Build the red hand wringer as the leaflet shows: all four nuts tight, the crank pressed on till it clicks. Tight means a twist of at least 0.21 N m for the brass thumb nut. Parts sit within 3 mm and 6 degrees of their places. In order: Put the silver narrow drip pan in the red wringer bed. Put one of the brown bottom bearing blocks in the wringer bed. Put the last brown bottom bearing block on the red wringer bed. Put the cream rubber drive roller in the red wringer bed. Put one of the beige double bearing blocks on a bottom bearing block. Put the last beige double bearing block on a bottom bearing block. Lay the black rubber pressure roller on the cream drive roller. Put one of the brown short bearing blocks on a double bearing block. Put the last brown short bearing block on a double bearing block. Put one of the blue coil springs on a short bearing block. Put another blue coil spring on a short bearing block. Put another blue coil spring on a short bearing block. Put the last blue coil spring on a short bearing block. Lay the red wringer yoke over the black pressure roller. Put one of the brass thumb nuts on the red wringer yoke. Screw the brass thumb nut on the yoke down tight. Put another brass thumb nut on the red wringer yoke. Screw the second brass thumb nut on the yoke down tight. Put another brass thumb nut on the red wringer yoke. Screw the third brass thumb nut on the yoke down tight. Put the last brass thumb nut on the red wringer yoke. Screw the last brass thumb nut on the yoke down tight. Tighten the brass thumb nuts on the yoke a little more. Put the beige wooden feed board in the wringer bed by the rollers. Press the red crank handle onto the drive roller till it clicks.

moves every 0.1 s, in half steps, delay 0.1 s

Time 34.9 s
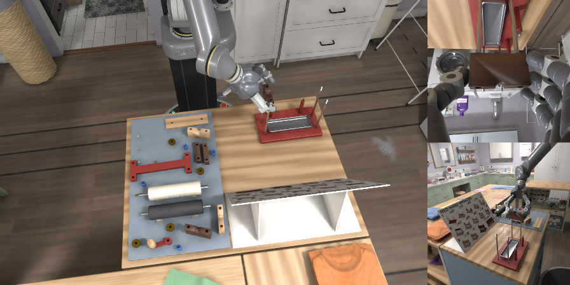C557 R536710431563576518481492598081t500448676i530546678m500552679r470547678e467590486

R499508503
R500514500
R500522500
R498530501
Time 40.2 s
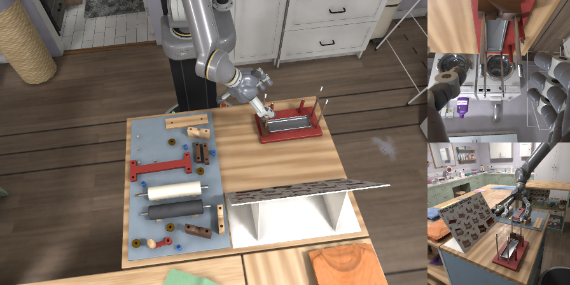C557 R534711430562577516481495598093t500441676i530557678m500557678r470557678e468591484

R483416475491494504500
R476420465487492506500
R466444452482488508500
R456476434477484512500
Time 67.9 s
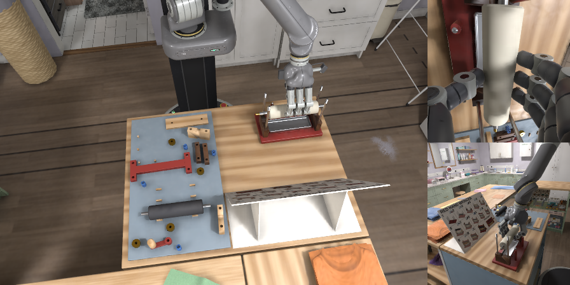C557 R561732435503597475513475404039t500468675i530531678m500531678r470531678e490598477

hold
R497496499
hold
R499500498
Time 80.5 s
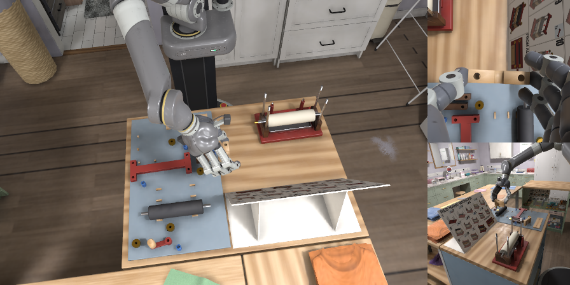C557 R502710376551586504508500400080t500447676i530543678m500551678r470543678e435612459

R603474582500496500500
R601470583
R601470583502498499500
R600472581
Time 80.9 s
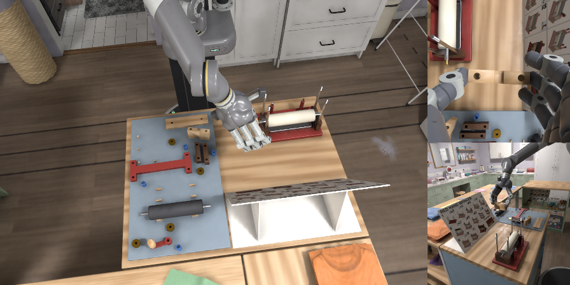C557 R525704394550586505509500400080t500447676i530543678m500551678r470543678e444602468

R602474580
R602474580500498500500
R605472581499496498500
R603472582e540486522
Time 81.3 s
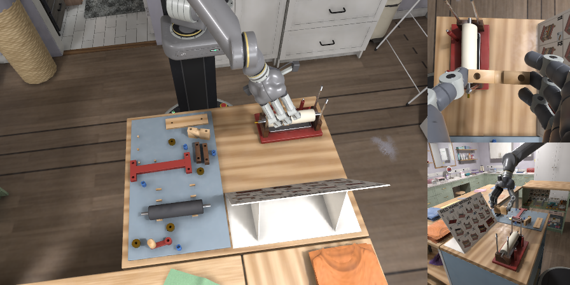C557 R548698411550586506510500401080t500447676i530543678m500551678r470543678e455596475

R600474581
R600478581502498499500
R593492573
R575514557
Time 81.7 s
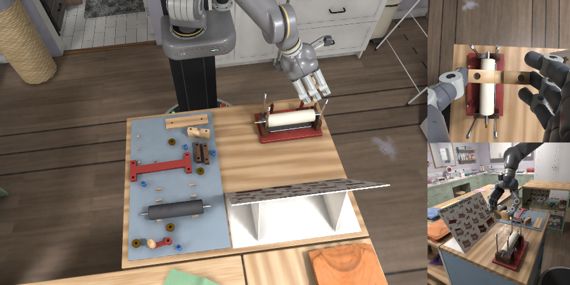C557 R572693429550586507512501401080t500447676i530543678m500551678r470543678e465593480

R551532537499498498500
R525544517
R509538505
R500518500
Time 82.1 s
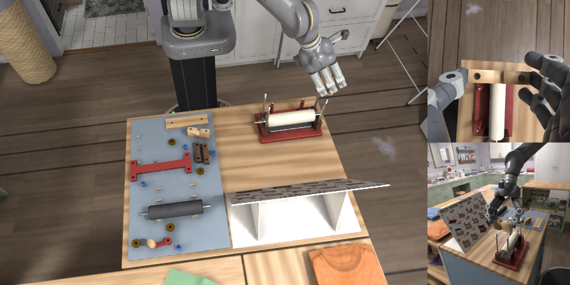C557 R585699438550586507513501401080t500447676i530543678m500551678r470543678e473595476

hold
hold
hold
hold
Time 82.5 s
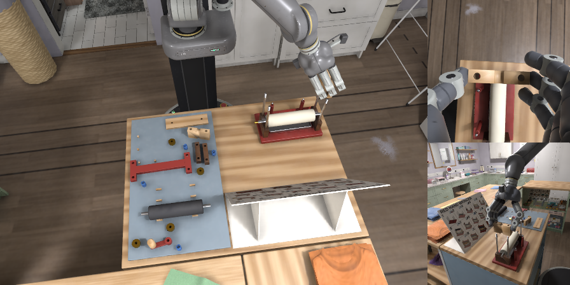C557 R585701438551586507513501401080t500447676i530543678m500551678r470543678e473596475

hold
R498500496
R498500496
hold
hold
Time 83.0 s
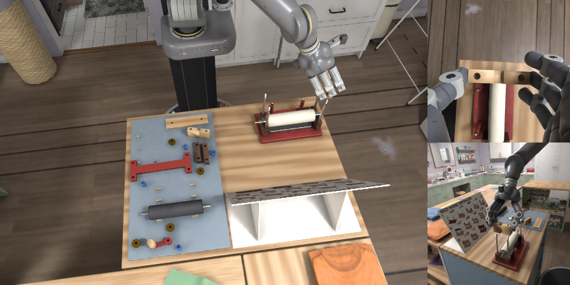C557 R585702438551586507513501401080t500447676i530543678m500551678r470543678e473596475

R499508498
R500516496499500503500
R500514496
R502508499500500500500
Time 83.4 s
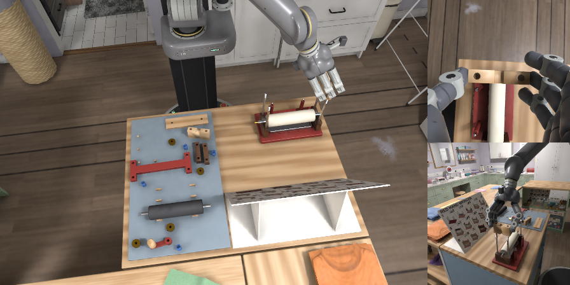C557 R584703437550586507513501401080t500447676i530543678m500551678r470543678e473596474

R500506500
R500508500
R501508502
R501506502
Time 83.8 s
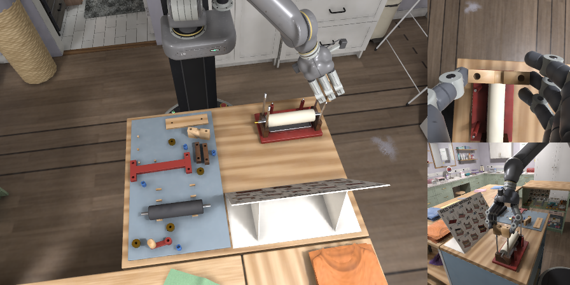C557 R585706437550586507513501401080t500447676i530543678m500551678r470543678e474597473

hold
hold
hold
R500508500
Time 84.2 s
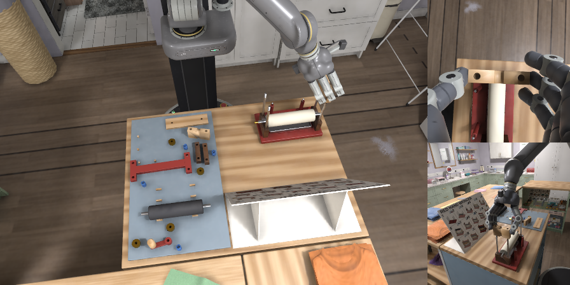C557 R585706437550586507513501401080t500447676i530543678m500551678r470543678e474597472

R500514500
R500514500
R499510498
R500508500
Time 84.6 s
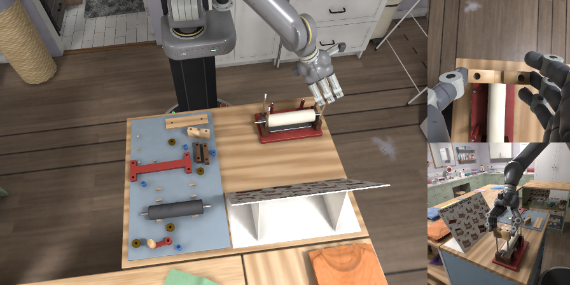C557 R585709437550586507513501401080t500447676i530543678m500551678r470543678e475598471

R500508500
R500508500
R500506500
hold
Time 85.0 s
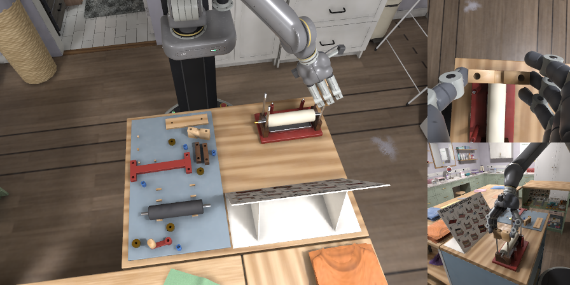C557 R585711437550586507513501401080t500447676i530543678m500551678r470543678e475599470

hold
hold
R500514500
R498530501
R498538501
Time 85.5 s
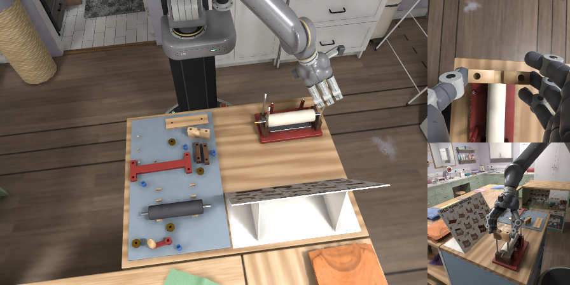C557 R585713437550586507513501401080t500447676i530543678m500551678r470543678e476600468

R498536501
R498536501
R500536500
R500538500
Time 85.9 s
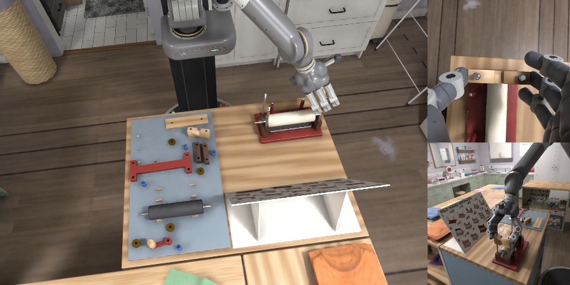C557 R585721437550586507513501401080t500447676i530543678m500551678r470543678e477602465

R499536498
R499536498
R500534500
R498532501
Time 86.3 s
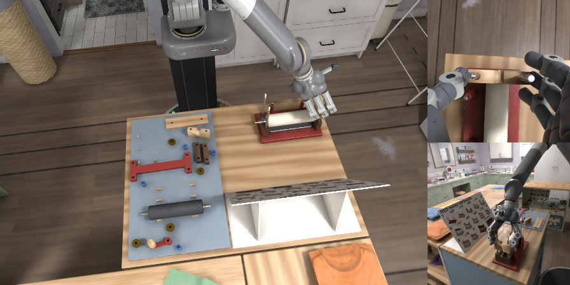C557 R585729437550586507513501401080t500447676i530543678m500551678r470543678e480606461

R498528501
R498520501
R498512501
hold
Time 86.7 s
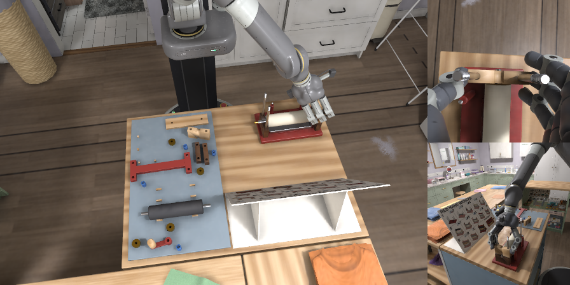C557 R585735437550586507513501401080t500447676i530543678m500551678r470543678e481609458

hold
R500500500
R499500498t500502500m500496500
Rt500501500m500499500
Rt500499500i500501500m500501500r500501500
Rt500498500i500503500m500502500r500503500
Rt500497500i500504500m500504500r500504500
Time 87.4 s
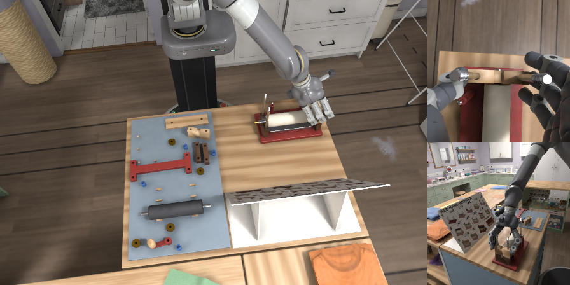C557 R585736437550586507513501401082t500446676i530544678m500551678r470543678e482609457

Rt500495500i500505500m500505500r500505500
Rt500493500i500512500m500506500r500512500
Rt500496500m500503500
R501500502
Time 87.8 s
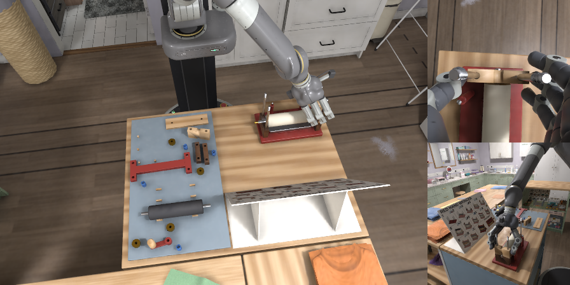C557 R585736437550586507513501401091t500442676i530550678m500556678r470550678e482609457

hold
R501498502
R500488500
R500474500
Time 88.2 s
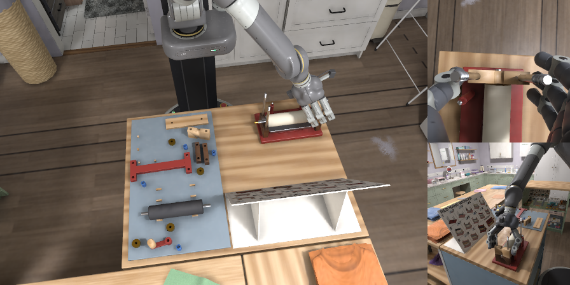C557 R585735437550586507513501401094t500440676i530557678m500557678r470557678e482609458

R500466500
R498466501e485488511
R500478500
R499494498
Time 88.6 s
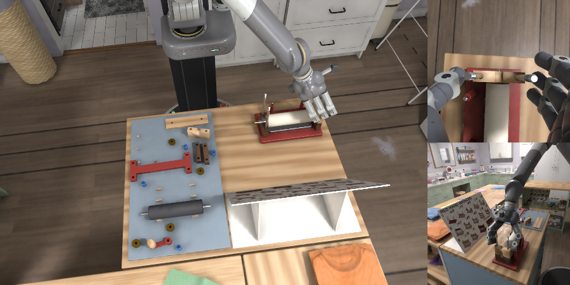C557 R585729437550586507513500401094t500440676i530557678m500557678r470557678e479606461

hold
hold
R500474500t500498500i500502500m500502500r500503500
R497446499
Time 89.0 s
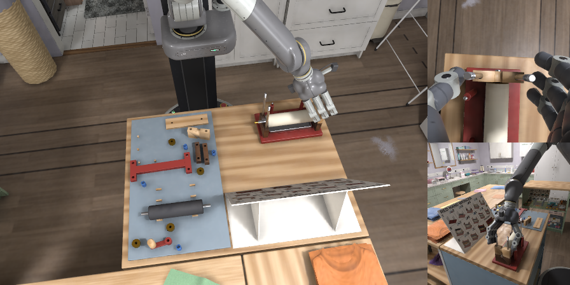C557 R585728437550586507513501401094t500440676i530557678m500557678r470557678e479606461

R490428498498498501500i500502500r500502500
R483420496497494503500
R471418489497490503500
R458420483495484504500
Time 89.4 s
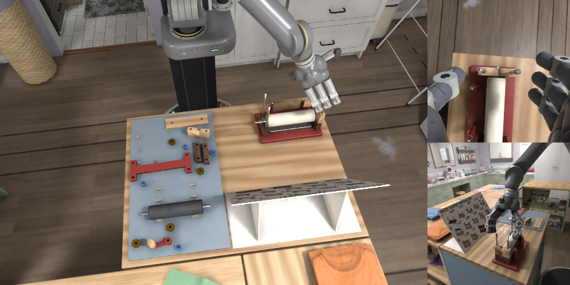C557 R582711437549587507516499401097t500439676i530559678m500559678r470559678e475599469

R432434479491474508500
R407452477488466512500
R386476473486460513500
R374498470487456514500e453492516
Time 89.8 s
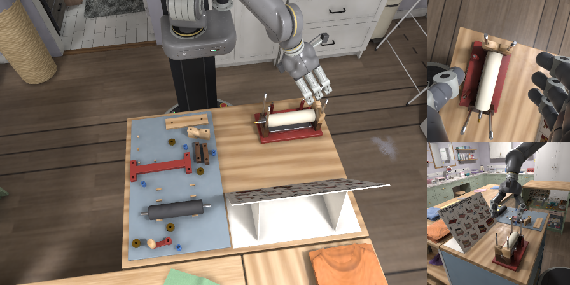C557 R565698432541591508536492407097t500438676i530559678m500559678r470559678e466593479

R371514469489454516500
R374522470491454515500
R374530476493456514500
R374540481493458514500
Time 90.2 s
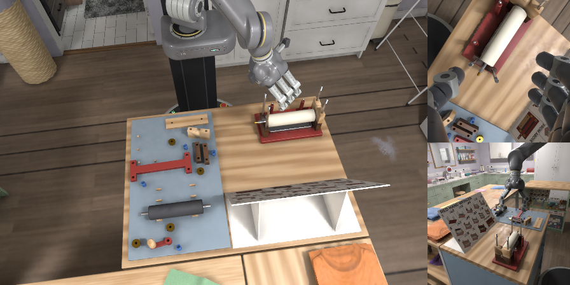C557 R537701426529595512566489426097t500438676i530559678m500559678r470559678e456592483

R374546485494460511500
R375552489496462511500e458510494
R379560493497462512500e458514488
R383568496497464512500
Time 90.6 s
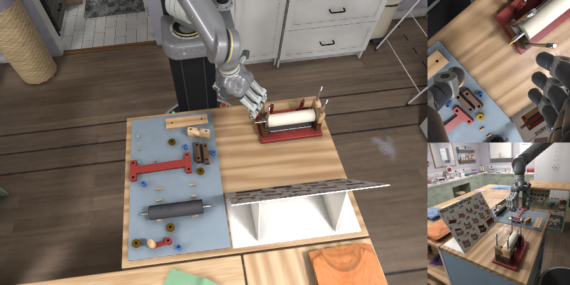C557 R509712424518597515586492449097t500438676i530559678m500559678r470559678e447593483

R384568494498466510500
R388566492500468509500
R401568493500472509500
R420568496499476507500
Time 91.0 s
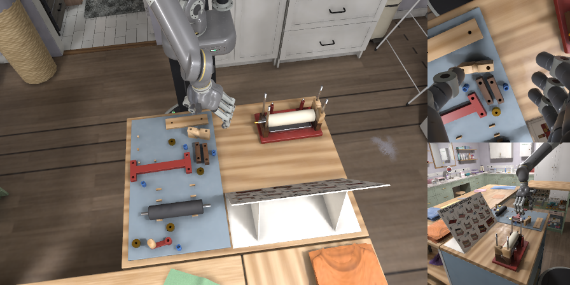C557 R484727424508598517596497472097t500438676i530559678m500559678r470559678e438597479

R447560499500484504500
R471550497500492504500
R488528498
R497508499
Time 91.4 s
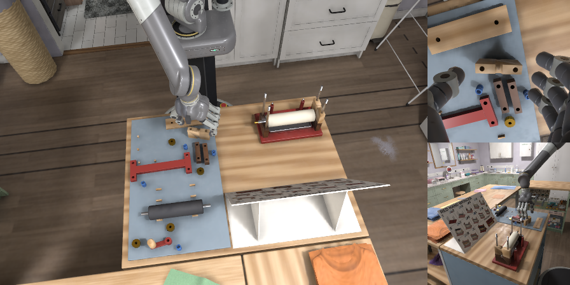C557 R474739423503598518598500482097t500438676i530559678m500559678r470559678e433603473

hold
hold
R498518501500498500500
R499534503
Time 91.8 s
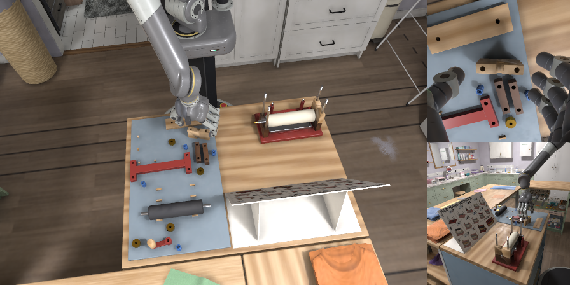C557 R474740423503598517598501483097t500438676i530559678m500559678r470559678e433603472

R501542502500498500500e490524472
R501540502
R501530502
R502516499
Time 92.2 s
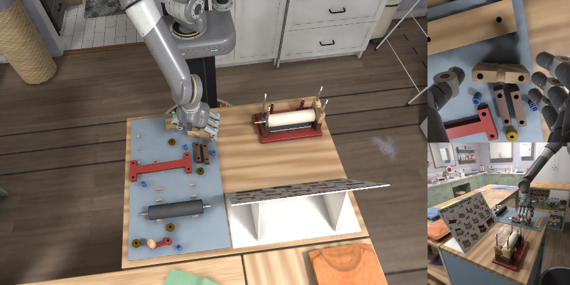C557 R474749424502598518599501484097t500438676i530559678m500559678r470559678e431608466

R500510500
R500506500
hold
hold
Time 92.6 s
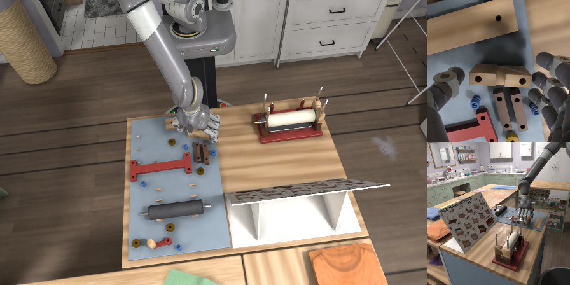C557 R474751423502598518599501484097t500438676i530559678m500559678r470559678e431609464

R500500500t500505500i500495500m500496500r500495500
Rt500506500i500489500m500489500r500489500
Rt500506500i500495500m500490500r500495500
Rt500508500i500495500m500495500r500495500
Rt500501500m500499500r500499500
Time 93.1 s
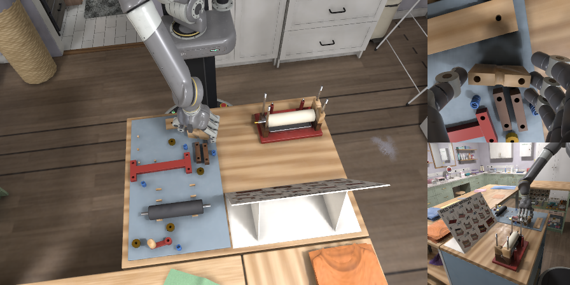C557 R474751423502598518599501484085t500443676i530552678m500551678r470552678e431609464

Rt500508500i500494500m500496500r500494500
Rt500517498i500490499m500490499r500489499
Rt500523497i500488499m500487499r500487499
Rt500516498i500493500m500487499r500493500
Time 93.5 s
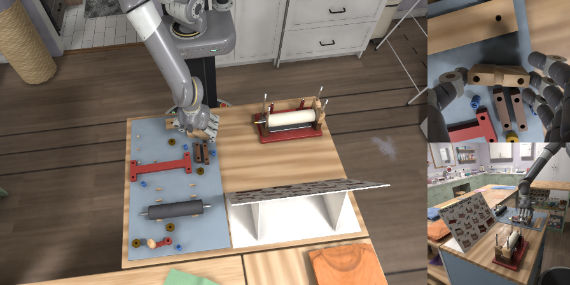C557 R474751423502598518599501484079t500448676i530546678m500551678r470546678e431609464

Rt500515498i500492500m500482499r500492500
Rt500508499i500497500m500483499r500497500
Rt500505499i500500501m500485499r500500501
Rt500503499i500503500m500486499r500503500
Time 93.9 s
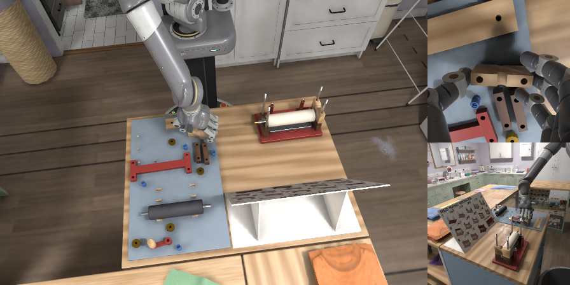C557 R474751423502598518599501484079t500452676i530537677m500554678r470536677e431609465

Rt500502500i500504500m500487499r500504500
Rt500502500m500489500
R500496500t500502500i500503500m500490500r500503500
R500476500t500502500m500491500
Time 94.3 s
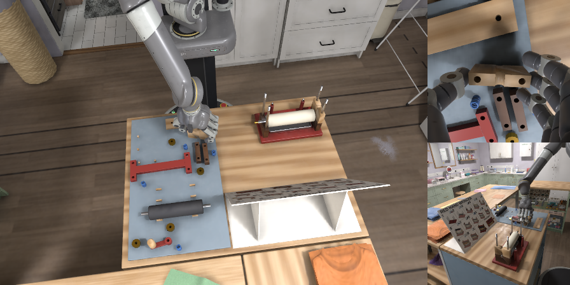C557 R474751423502598518599501484080t500448676i530540678m500551678r470540678e431609464

R503452501500502500500t500502500
R510434502500508500500r500501500
R523426503498512501500m500493499
R540426507498520501500t500503500r500501500
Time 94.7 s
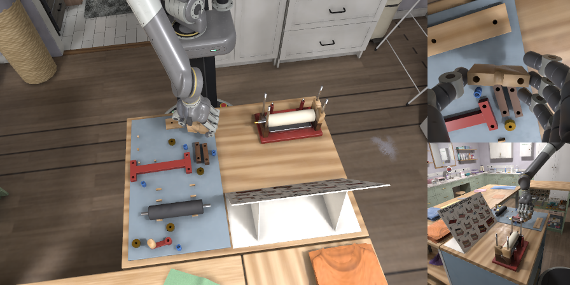C557 R475739424503599517598501480080t500447676i530542678m500550679r470542678e433604471

R557430510498532501500
R577432512498544501500i500501501
R593432514500552500500m500494500e550468539
R600434515500558500500t500503500i500501500e552472539
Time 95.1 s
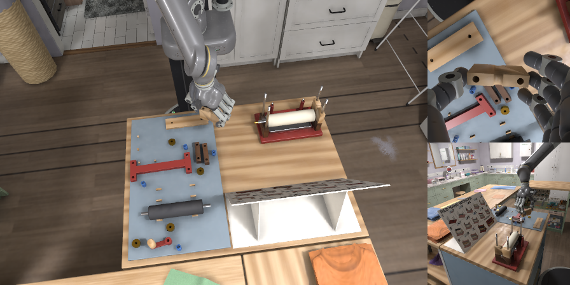C557 R490723425506599513589501454080t500446676i530543678m500550678r470542678e443595482

R600438515500562500500e555476542
R603440516499562498500e552480539
R607442515500562496500
R601448513500558496500
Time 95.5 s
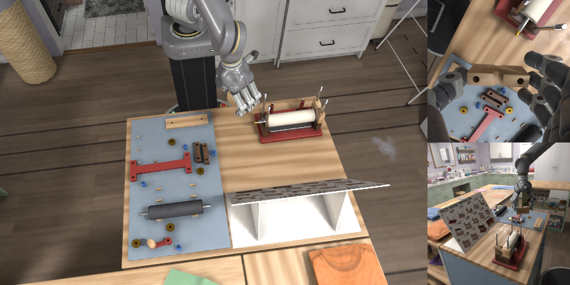C557 R513709429511599508557501418080t500446676i530543678m500550678r470542678e455589491

R593456514502554495500
R577466512502546495500
R558482508500536496500
R536502502501522497500
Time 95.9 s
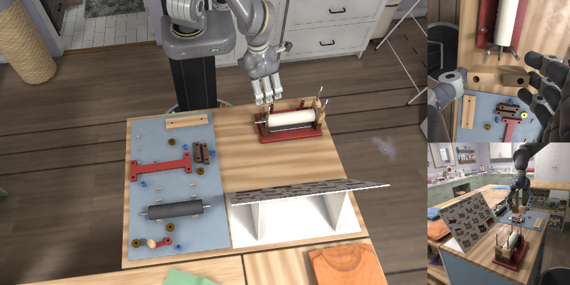C557 R532700431516599504522500402080t500446676i530543678m500550678r470542678e463587495

R518514501501510497500
R506512499501504497500
hold
hold
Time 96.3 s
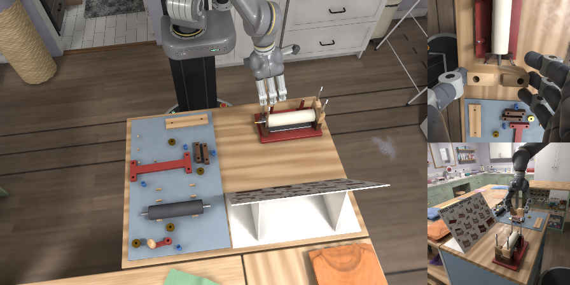C557 R536702431517598503514501401080t500446676i530543678m500550678r470542678e464588493

R500500500
R500502500
R499506498497500499500
R500512496
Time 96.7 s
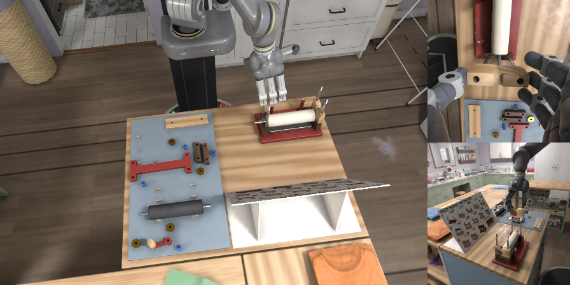C557 R536703431517598503514500401080t500446676i530543678m500550678r470542678e464588493

R499510498
R499508498
R500504500
R501504502
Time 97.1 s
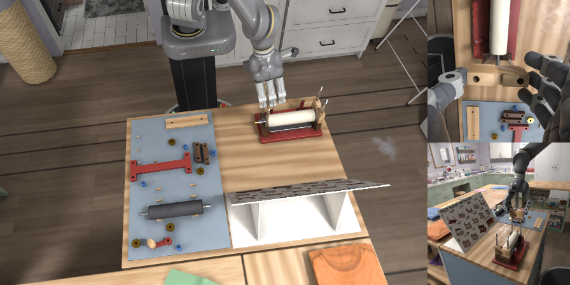C557 R536705431518598502514500401080t500446676i530543678m500550678r470542678e464588492

R500506500
R498506501
hold
R501500502
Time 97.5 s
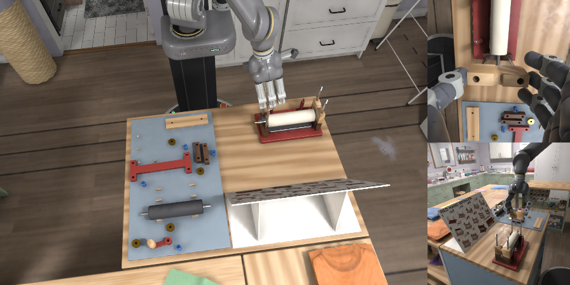C557 R536706431518598502514500401080t500446676i530543678m500550678r470542678e463588491

hold
hold
R500508500
R500514500
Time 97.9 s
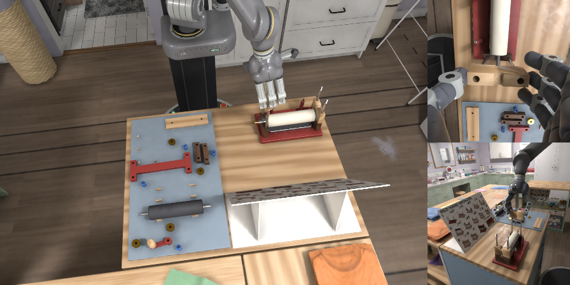C557 R536706431518598502514499401080t500446676i530543678m500550678r470542678e464588491

R498516501
R498512501
R498508501
R499506503
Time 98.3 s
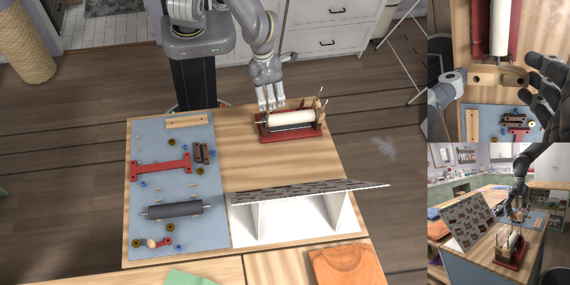C557 R536709431518598502514499401080t500446676i530543678m500550678r470542678e463589489

R501506502
R501506502
hold
hold
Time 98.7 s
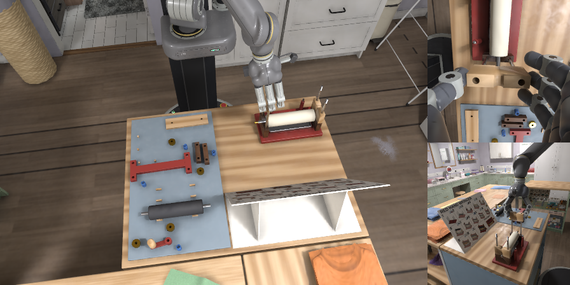C557 R536711431518598502514500401080t500447676i530543678m500550678r470542678e463589488

R501502502
hold
R500500500
R500498500
R501498497
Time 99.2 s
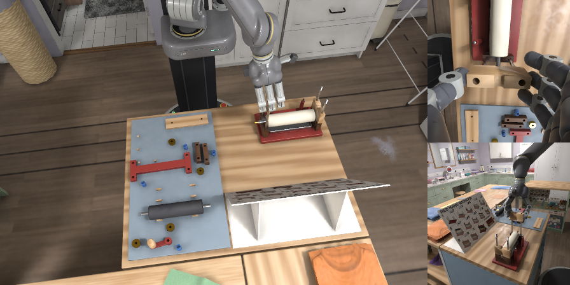C557 R536711431518598502514500401080t500447676i530543678m500550678r470542678e463590488

R502498499
hold
R499500503
hold
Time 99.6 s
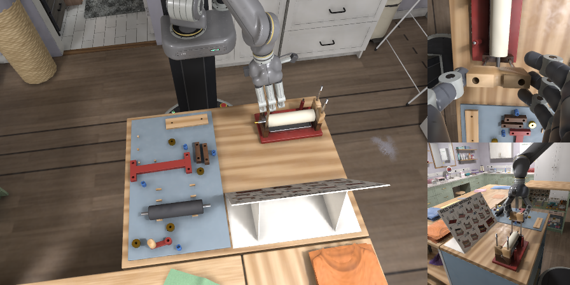C557 R536711431518598502514500401080t500447676i530543678m500550678r470542678e464590488

R498502501
hold
hold
R499500498
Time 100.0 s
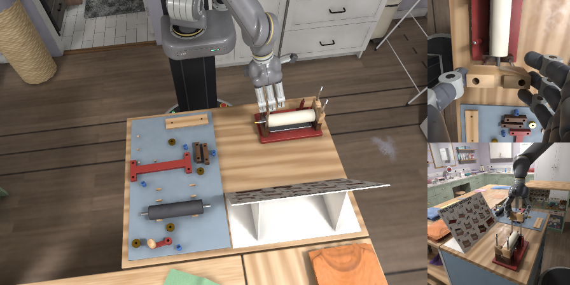C557 R536711431518598502514499401080t500447676i530543678m500550678r470542678e463590488

hold
R501502497
hold
R500502500
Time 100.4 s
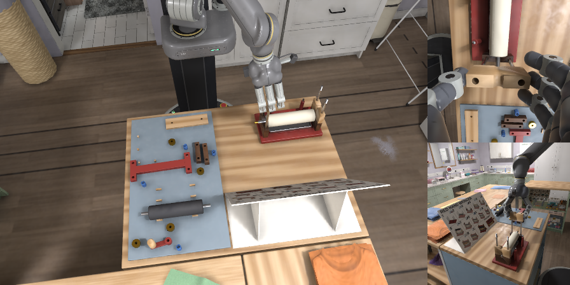C557 R536711431518598502514500401080t500446676i530543678m500550678r470542678e463590487

R499500503
R499500503
R500502500
R500504500
